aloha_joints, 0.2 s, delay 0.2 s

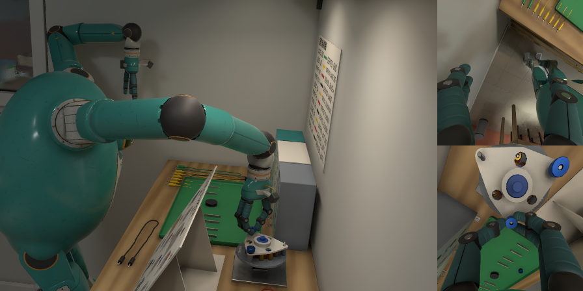R joints 103 85 -106 102 -78 67 18, 453 -377 100, 0 0 -100, -97 -26 0, 12, tips 0 -15 145, 12 14 146, -12 14 146. L joints 85 123 -49 132 -56 95 -53, 253 375 298, 0 0 -100, 0 -100 0, 126, tips 0 75 145, 12 -74 147, -12 -74 147. Torso joints 471. Base. Camera -51 -1385 691, 34 89 -31, 94 -34 7
[1.481, 2.139, -0.861, 2.306, -0.972, 1.666, -0.926, 1.00, 0.000, 0.075, 0.145, 0.012, -0.074, 0.147, -0.012, -0.074, 0.147, 1.802, 1.482, -1.842, 1.778, -1.355, 1.171, 0.320, 0.09, 0.000, -0.015, 0.145, 0.012, 0.014, 0.146, -0.012, 0.014, 0.146, 0.471, 0.000, 0.000, 0.000]

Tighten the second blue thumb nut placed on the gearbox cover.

[1.482, 2.142, -0.862, 2.306, -0.971, 1.666, -0.928, 1.00, 0.000, 0.075, 0.145, 0.012, -0.074, 0.147, -0.012, -0.074, 0.147, 1.851, 1.481, -1.905, 1.778, -1.336, 1.147, 1.262, 0.00, 0.000, -0.006, 0.141, 0.012, 0.006, 0.143, -0.012, 0.006, 0.143, 0.470, 0.000, 0.000, 0.000]
